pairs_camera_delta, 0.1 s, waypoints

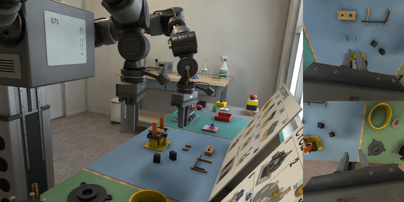R -52 64 607, -4 97 23, -19 21 -96, 30. L 115 84 807, -4 97 22, -62 15 -77, 16. Base. Camera 361, 4 -97 -23

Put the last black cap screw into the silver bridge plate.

R: position x=+0 y=+0 z=+0 rotation rx=-0.1 ry=+0.0 rz=-0.1 | L: position x=+12 y=+4 z=-5 rotation rx=+0.7 ry=-13.5 rz=-3.6 | base forward=+1 left=+0 turn_left=-0.1
